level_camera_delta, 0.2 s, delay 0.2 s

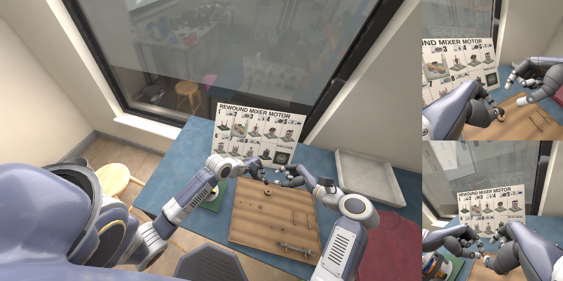R 253 552 275, -69 69 24, 33 0 94, 17, tips 15 24 125, 15 69 126, 6 44 74, -10 40 66, -21 39 60. L 207 593 294, 59 75 -29, -45 0 -90, 0, tips 15 -39 124, 16 -55 125, 6 -45 63, -10 -43 55, -22 -42 50. Base. Camera 764, 0 77 63, 100 0 0

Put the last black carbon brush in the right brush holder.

R485499515502502506500t500500500i500500500m500500500r500500500l500500500 L474477514491490481500t501491497i501509497m500500500r500500500l500500500 B500500500
